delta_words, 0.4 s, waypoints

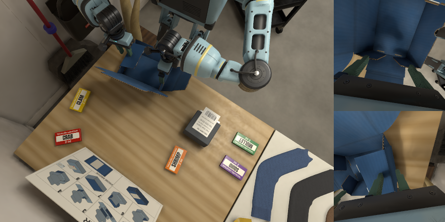R -149 866 531, 16 99 -7, -90 17 39, 34. L 39 872 448, 0 100 0, 40 0 92, 109. Base. Camera 1766, 4 96 28, 100 -4 0

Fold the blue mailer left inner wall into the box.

R left 2 down 1 tipaway 0 L right 1 down 6 tipaway 0 close 1 B500500500
